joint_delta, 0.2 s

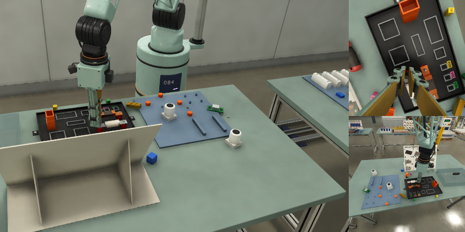R joints 41 37 103 0 40 77, 608 -506 856, 0 -1 -100, -88 47 -1, 9. Torso joints 5. Base. Camera 1671 -719 1617, -74 37 -56, 38 92 10

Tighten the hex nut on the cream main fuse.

R502498505508501707492 B500500500
